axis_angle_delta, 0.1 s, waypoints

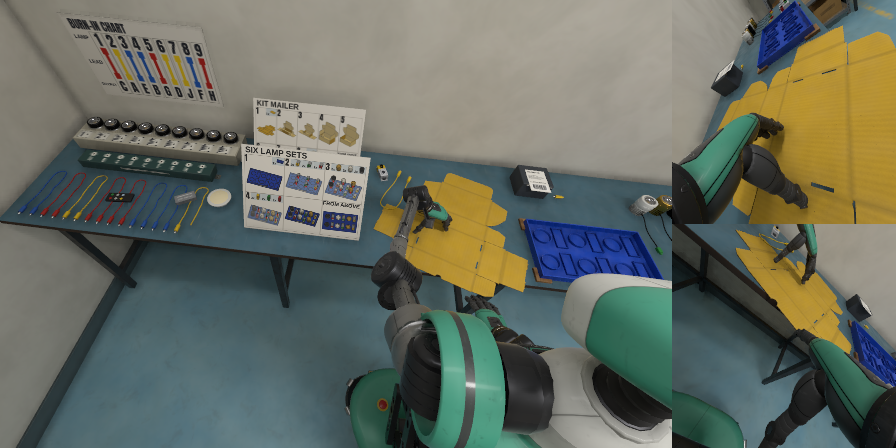R 257 -34 812, 0 0 -100, 100 2 0, 96, tips 15 -37 106, 26 139 101, 4 148 107, -17 140 102, -37 121 87. L 602 79 826, 0 -1 -100, -29 96 -1, 96, tips 15 12 123, 21 -106 124, 4 -106 125, -13 -107 122, -28 -104 102. Base. Camera -78 386 1746, 58 4 -82, 13 -99 5

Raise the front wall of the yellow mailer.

right position: 0.0 0.0 0.0; rotation: -0.06 0.06 1.00 0.5; thumb: 0.0 0.0 0.0; index: 0.0 0.0 0.0; middle: 0.0 0.0 -0.1; ring: 0.1 0.0 -0.1
left position: 0.0 0.0 -0.4; rotation: 0.01 -0.86 0.51 0.3
base: 0.0 0.0 0.0
